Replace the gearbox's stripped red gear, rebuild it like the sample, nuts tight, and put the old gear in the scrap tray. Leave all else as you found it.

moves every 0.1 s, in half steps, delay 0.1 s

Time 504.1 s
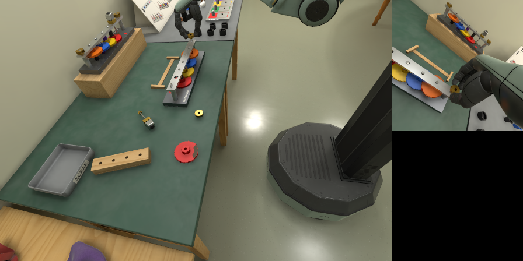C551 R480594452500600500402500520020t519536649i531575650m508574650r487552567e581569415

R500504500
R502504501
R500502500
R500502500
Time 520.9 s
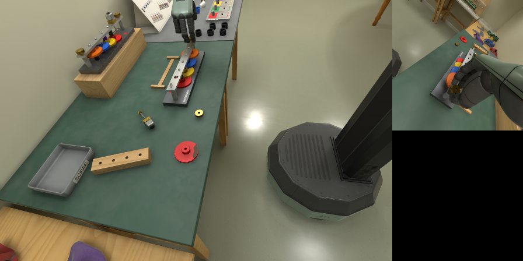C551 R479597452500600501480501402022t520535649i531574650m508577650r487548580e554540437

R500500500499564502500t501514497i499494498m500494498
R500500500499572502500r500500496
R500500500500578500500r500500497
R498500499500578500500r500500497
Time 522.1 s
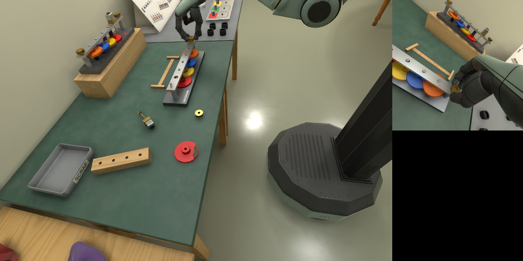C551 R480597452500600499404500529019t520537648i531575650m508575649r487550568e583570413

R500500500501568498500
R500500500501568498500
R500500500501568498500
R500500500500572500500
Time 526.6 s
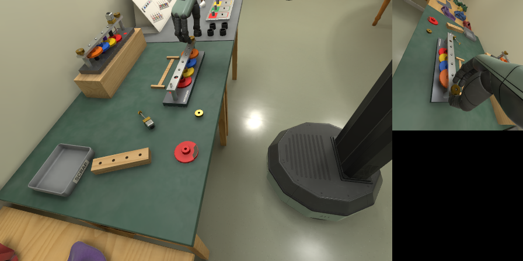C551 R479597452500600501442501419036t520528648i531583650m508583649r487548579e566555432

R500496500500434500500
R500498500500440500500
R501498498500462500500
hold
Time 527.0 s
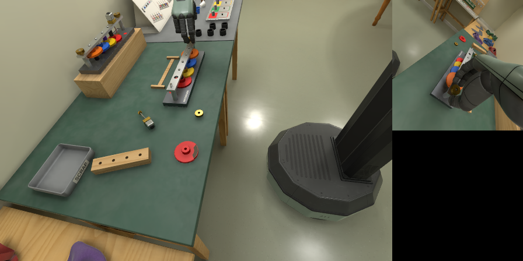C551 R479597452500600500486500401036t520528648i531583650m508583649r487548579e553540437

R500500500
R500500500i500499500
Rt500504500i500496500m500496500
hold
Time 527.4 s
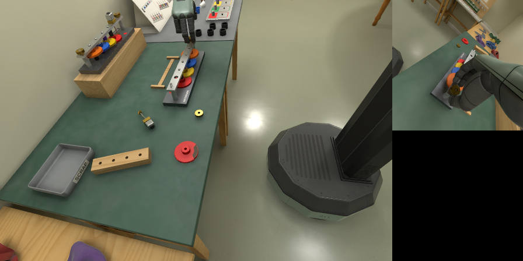C551 R479597452500600501488501401035t520529648i531582650m508583649r487548579e552538438

Ri500496500
Rt499503500i500496500m500496500
Rt499503500i500496500
Rt500503500i500496500m500496500
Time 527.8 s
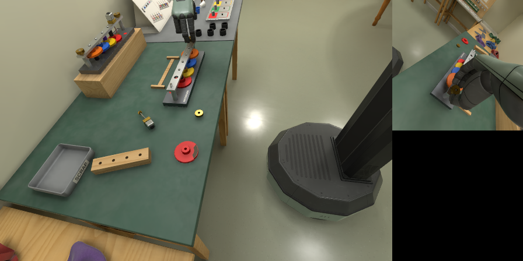C551 R479597452500600501488501401025t520533648i531577650m508578649r487548579e552538438

Rt500503500i500496500m500496500
R500500500500502500500t500499500i500496500m500501500
R500500500500524500500t500501500i499500500m500499500
R501500503500548500500t501506499i499498499m500498499r500500499
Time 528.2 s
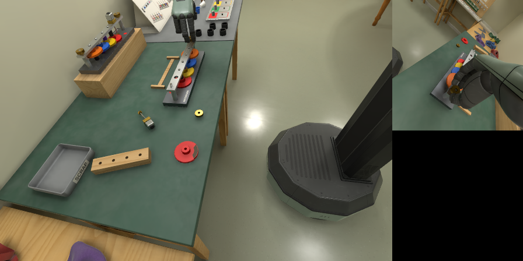C551 R479597452500600501484501401022t519534649i531574650m508577650r487548579e552538438

R501500503500558500500t501510498i499496499m499495499r500500496
R500500500500564500500t501512497i499494498m499494498
R500500500499572502500t501510497i499493498r500500496
R500500500499578502500t501511498i499492498m500493498r500500497
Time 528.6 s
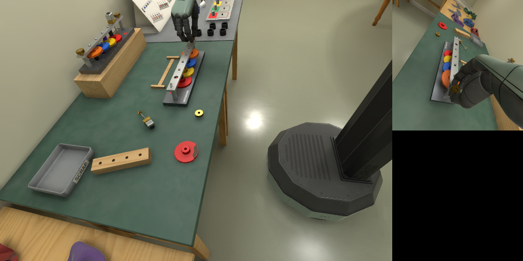C551 R479597452501600501441501419019t519537648i531574650m508575650r487548576e563551434

R500500500500578500500t501511497r500500497
R500500500500576500500r500501497
R499500502500576500500r500501497
R499500502502574501500
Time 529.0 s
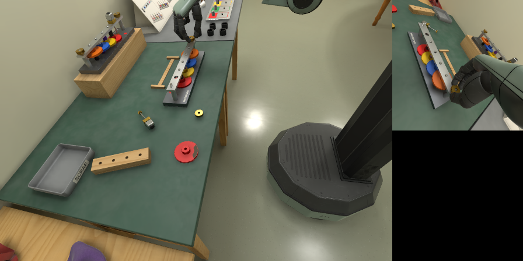C551 R480597452501600500406501467018t520537648i532573650m508575650r487549572e575563425

R500500500502572501500r500501497
R502500501500570500500
R501500503500570500500
R502500501502570501500t500511497r500502498
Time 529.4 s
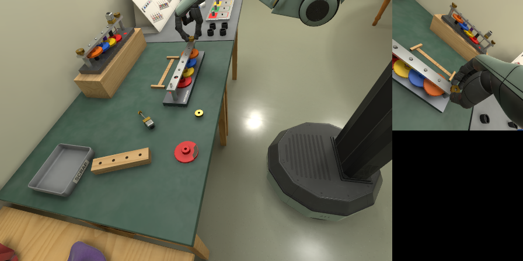C551 R480597452500600499402501522018t520537648i532573650m508574650r487550569e582569415

R502500501502568501500
R502502501500568500500
R502500501501568498500
R502500501501570498500
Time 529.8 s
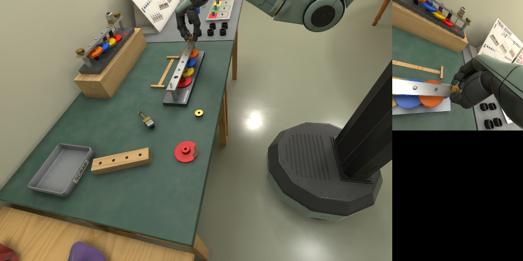C551 R480597452499600499427500568018t520537648i532573650m508574650r486552567e582571409

R502500501501572498500
R500500500501574498500
R500500500500576500500
R502500501500578500500
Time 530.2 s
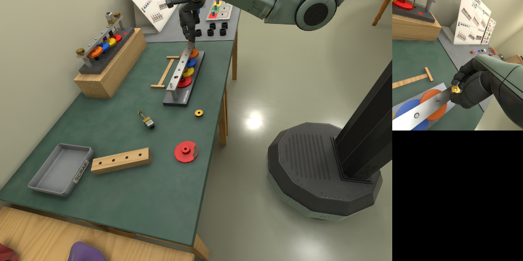C551 R480597451499600500475500597018t520536648i532573650m508574650r486552567e573567406

R501500503499580497500
R501500503499568497500
R502500501501536498500
hold
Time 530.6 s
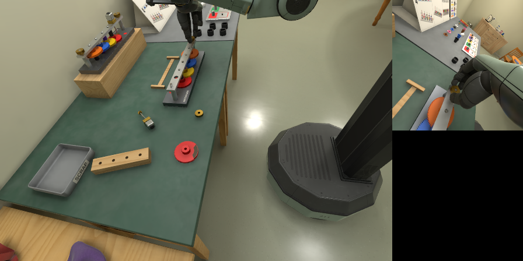C551 R480597451499600500528500596018t519536648i531572650m508573650r486552567e559557406

hold
R502498501500500500500
hold
hold
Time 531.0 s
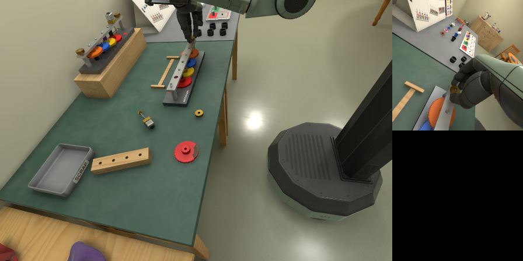C551 R480597451499600501530499595018t519535648i531572650m508573650r486552567e558556406

hold
Ri498495498m500497498
Rt500506499i499497499m500498499
Rt500499500i501500500m500500501
Ri501500500m500501500
Ri500501500
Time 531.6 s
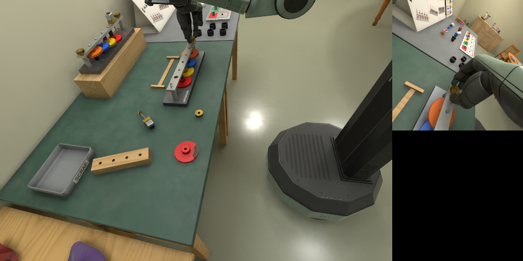C551 R480597451499600501531499595021t519534649i532573650m508574650r486552567e558556406

Rt500500499i499501500m500501500
Rt500499500i499502500m500502500
Rt500496500i500507500m500506500r500499501
Rt500493500i500510500m500508500r500498506
Rt500495500i500508500r500496508
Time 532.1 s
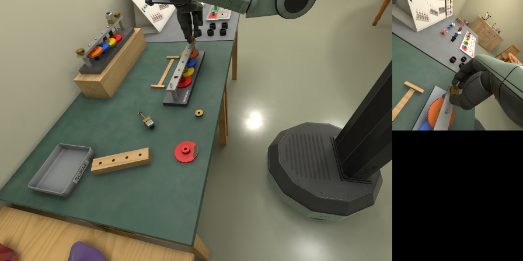C551 R480597451499600501530499595026t519532649i531576650m508577650r487552567e558556406

Rt500499500i499503500r500497508
Rt500502500r500499506
Rr500500504
R500500500498480499500r500500503
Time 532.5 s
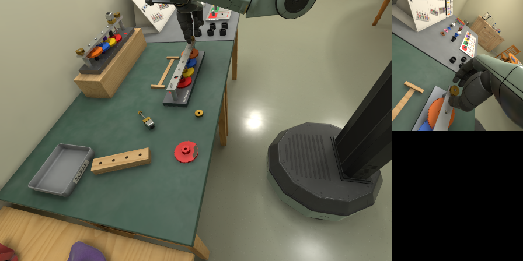C551 R480597451499600501530500595036t519528649i531583650m508583650r487548577e558556406

R500502500497450501500
R502502501499434502500
R502500501502428501500
R502500501502424501500
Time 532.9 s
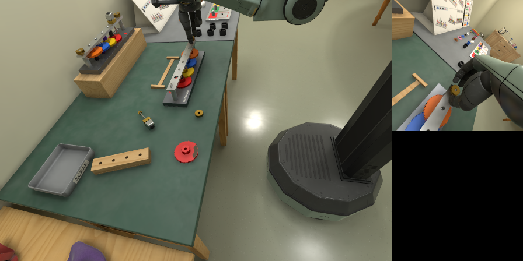C551 R480597451499600499498501600035t519529648i530583650m508583650r487548579e566562405

R500500500500424500500
R500500500500426500500
R502500501499430502500
R502500501499432502500
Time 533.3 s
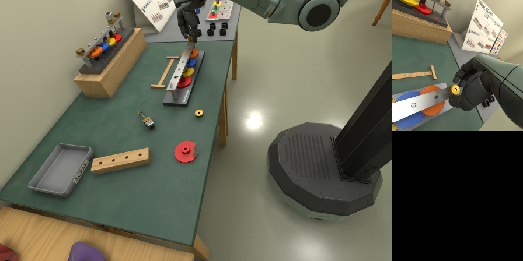C551 R480597452501600500444501583035t519529648i530583650m508583650r487548579e578569407

R500500500499430502500
R499500502499430502500
R501500503499432502500
R501498503499432502500
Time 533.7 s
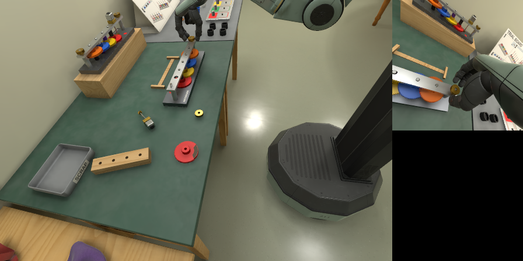C551 R480597452501600500409501542035t519529648i530583650m508583650r487548579e583570411

R500498500497430501500
R500498500498428499500
R499500502498428499500
R499500502497426501500
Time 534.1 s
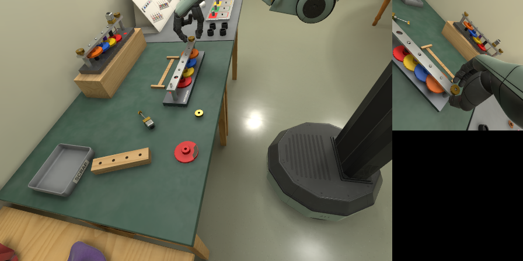C551 R480597452501600501401501489035t519529648i530583650m508583650r487548579e580567419

R501500503497424501500
R500498500498422499500
R500498500498420499500
R499498502500422500500
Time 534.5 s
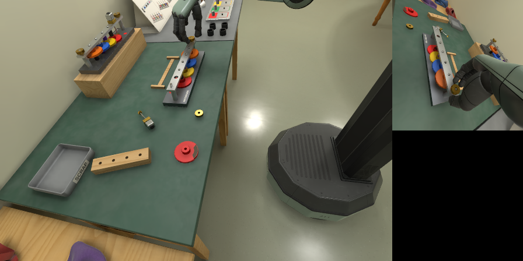C551 R479597452500600501423501436035t519529648i530583650m508583650r487548579e570559429

R499498502500430500500
R500498500499436497500
R501498498499440497500
R501498498500456500500
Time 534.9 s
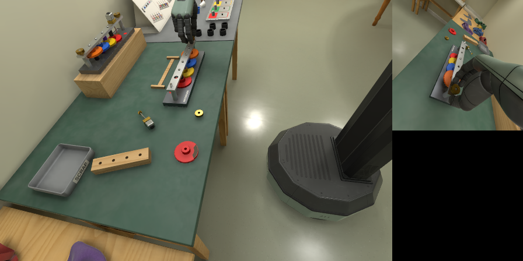C551 R479597452500600501469501405035t519529648i530583650m508583650r487548579e557544436

R500500500500482500500
R498500499
R500498500501500498500
hold
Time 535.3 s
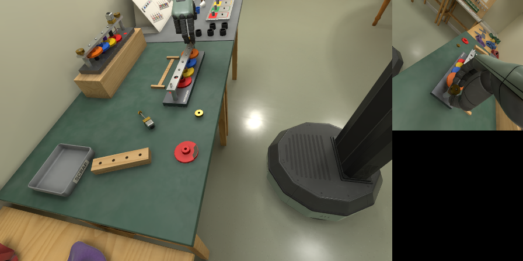C551 R479597452500600500488500401035t519529648i530583650m508583650r487548579e552537438

R500500500i500499500
Rt500503500i500496500m500496500
Rt500505500i500495500m500495500
Ri500495500m500495500
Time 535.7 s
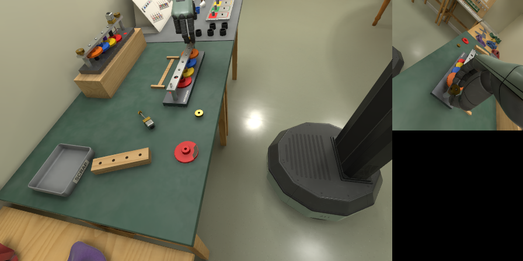C551 R479597452500600501488501401031t519530648i530581650m508581650r487548579e551537438

Rt500504500i500494500m500495500
Rt500504500i500495500m500495500
Ri500494500m500499500
R500500500t500499500i500498499m500499499
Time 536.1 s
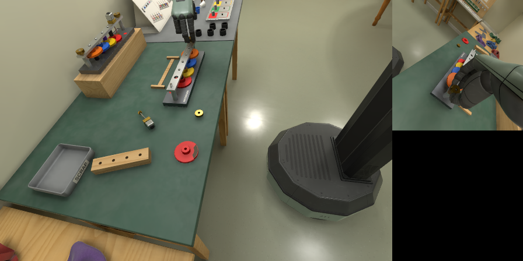C551 R479597452500600501488501401022t520535649i531575650m508576650r487548579e551537438

Rt500504499i500497499m500497499r500500499
Rt501509498i499495498m500494498r500500497
Rm500495499r500500496
R500500500500516500500
R500500500500540500500t500508498i499495499r500500496
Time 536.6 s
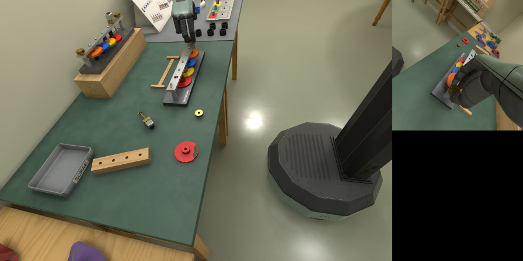C551 R479597452500600501486501401020t520536648i531574650m508575650r487548576e551537438

R500500500499556502500
R500500500499562502500t501510497i499493498m500495497r500500497
R500500500500568500500t501511497m500494498r500501497
R500500500500574500500t502511497r500501497
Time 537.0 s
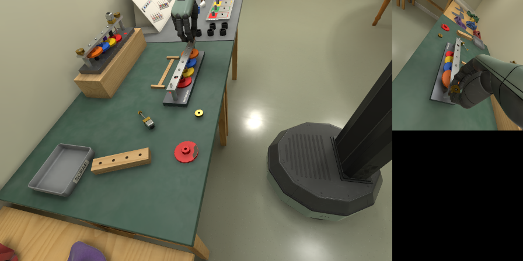C551 R479597452501600501446501416019t519537648i531574650m508575650r487548572e561549434

R500498500499578502500r500501497
R502498501501578503500r500501498
R502500501502576501500
R500500500500574500500m499494497r500502499
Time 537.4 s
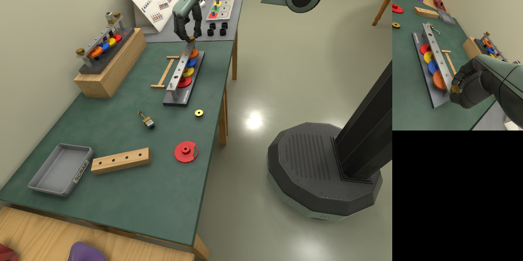C551 R480597452500600500408500461019t520537648i531574650m508575650r487550569e574562425

R500500500500572500500
R500500500500572500500
R500500500502570501500
R500500500502568501500
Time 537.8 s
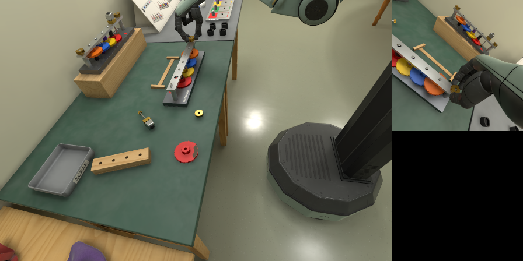C551 R480597452500600499401500517018t520536648i531574650m508574649r487551568e582569416

R500500500500568500500
R500500500500570500500
R500500500501570498500
R500500500501568498500
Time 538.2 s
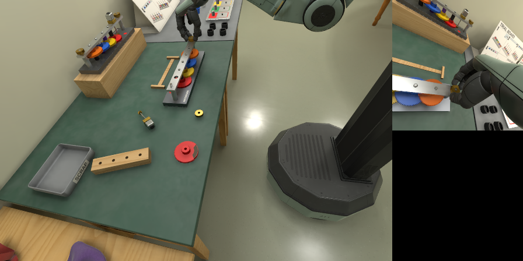C551 R480597452499600499424500565018t520536648i531574650m507574649r487551568e582571409

R499500502501568498500
R499500502501572498500
R500498500500576500500t501512497i499493498m500496499r500500499
R500498500500578500500
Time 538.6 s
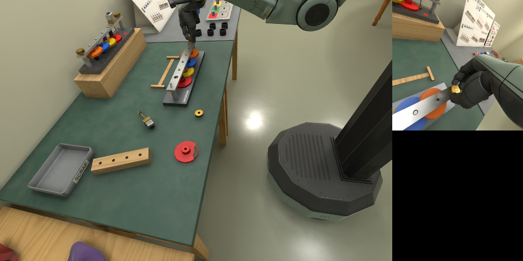C551 R480597451499600499469500595018t520536648i531573650m507573649r487551568e575567406

R501498503501580498500
R501498503501578498500
R502498501499550497500
hold
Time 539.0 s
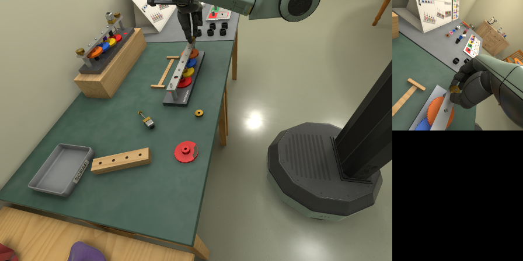C551 R480597451498600500526500596018t519536648i531573650m508573650r487551567e560558405

R502498501498502499500
hold
Rt502510497i498495498m500497499
Rt501504499i499498499m500499499
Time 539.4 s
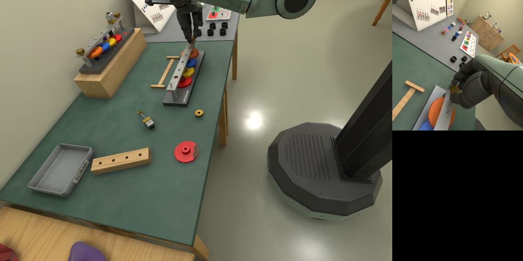C551 R480597451499600500530500595018t519536648i531573650m508573650r487551567e558556406

Rt500499500i501500500m500501500
R502498501i501500500
Ri500501500m500501500
Rt500500499i499502500m500501500
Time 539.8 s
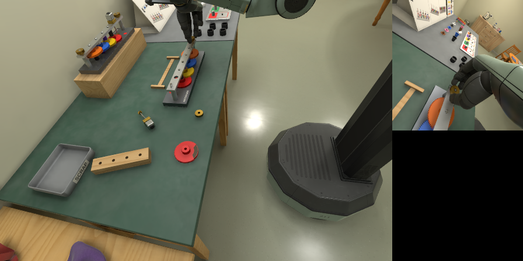C551 R480597451499600500529500596021t519533649i532574650m508574650r487551567e558556406

Rt500498500i500503500m500503500
Rt500494500i500508500m500508500r500499503
Rt500493500i500508500m500508500r500499506
Rt500496500r500499507
Rt500501500r500499507
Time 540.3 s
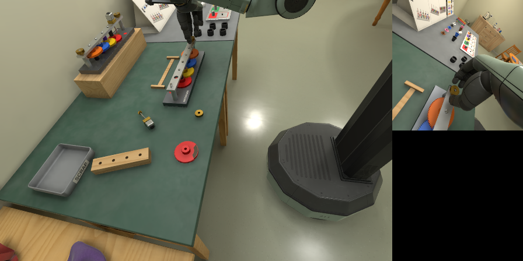C551 R480597451499600500529500596034t519528649i531581650m508581649r487550570e558556406

Rr500499506
R500500500500496500500r500499505
R500500500500468500500
R500500500500436500500i499500500
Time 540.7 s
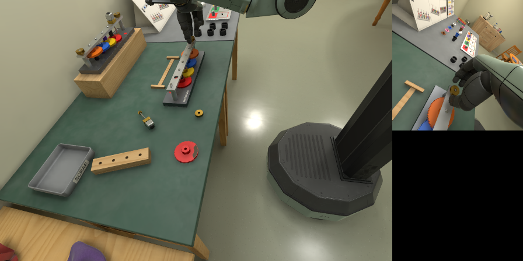C551 R480597451499600500528500596035t519529649i531583650m508583650r487549578e558557406

R502500501502422501500m501500500
R502500501501420503500
R500500500499422502500
R500500500500426500500
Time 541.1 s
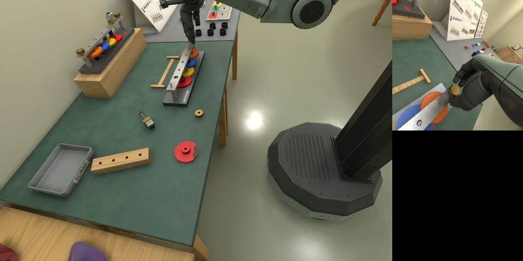C551 R480597452500600500474500597035t519529649i530583650m508583650r487549580e572566406

R500500500500428500500
R500500500499430502500
R502500501499432502500
R502500501499432502500
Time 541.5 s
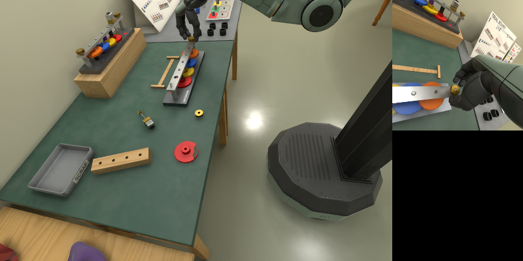C551 R480597452501600500427501568035t519529649i530583650m509583650r487549580e581570409

R500500500499430502500
R499500502499430502500
R499500502499430502500
R499498502497430501500
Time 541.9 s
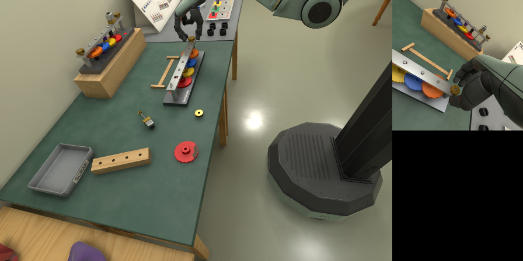C551 R480597452500600500402500521035t519529649i530583650m509583650r487549580e582570414

R500498500498428499500
R500498500498426499500
R500500500498424499500
R499498502498422499500
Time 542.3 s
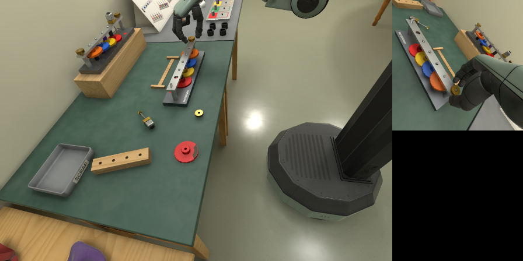C551 R479597452501600501406501466035t519529649i530583650m509583650r487549580e576564423

R500498500498422499500
R502498501498422499500
R500498500498426499500
R499496502498434499500
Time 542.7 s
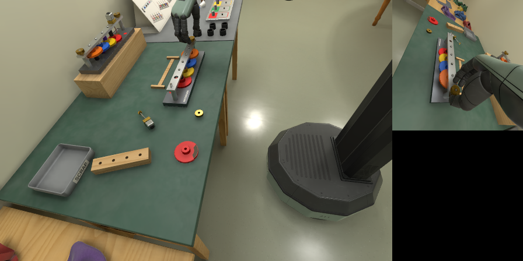C551 R479597452500600501442501419035t519529649i530583650m509583650r487549580e564553432

R500496500500440500500
R500498500500450500500
R500500500501474498500
hold
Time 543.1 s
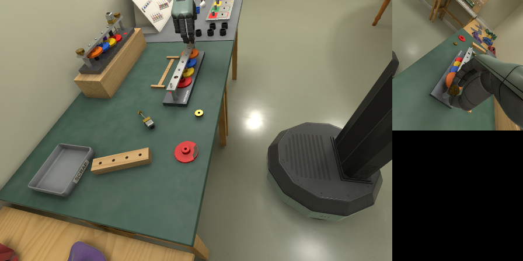C551 R479597452500600501485501401035t519529649i530583650m509583650r487549580e553539438

R500500500500500500500
R500500500
Rt500502500i500497500m500498500
Rt500505500i500495500m500496500
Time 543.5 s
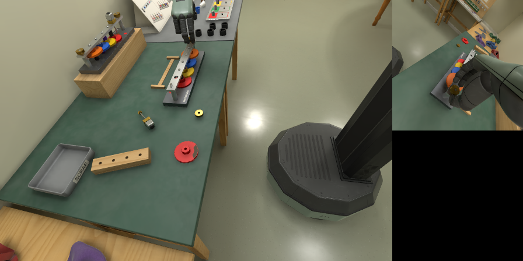C551 R479597452500600501488501401035t519529649i530583650m509583650r487549580e551537438

Rm500496500
Rt500504500i500495500m500495500
Rt500504500i500495500m500495500
Rt500499500i500495500m500495500
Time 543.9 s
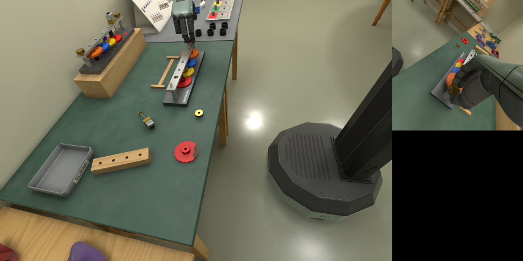C551 R479597452500600501488501401026t519534649i530578650m509579650r487549580e552537438

Ri500495500m500495500
Rt500503499i500499499m500499499
Rt501509498i500497498m499498498r500500497
Rt501514497i499495498m499496498
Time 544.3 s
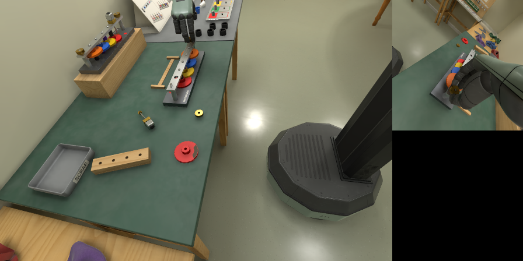C551 R479597451500600501488501401022t519533649i531574650m509575650r487549580e552537438

R500500500500510500500r500500496
R500500500500532500500r500500497
R501500498500552500500i499493498m500495498r500500497
R501500498500558500500r500500497
